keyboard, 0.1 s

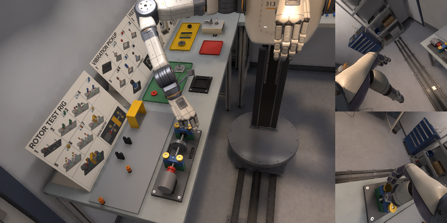R -47 842 702, -1 100 0, 53 1 -85, 32, tips 15 23 124, 24 70 125, 6 70 125, -10 40 66, -22 39 60. L 236 462 641, 0 100 0, 31 0 95, 96, tips 15 12 123, 21 -106 124, 4 -106 125, -13 -107 122, -28 -104 102. Base. Camera 948, -12 73 68, 99 16 0

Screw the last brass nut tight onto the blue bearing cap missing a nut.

R> q10
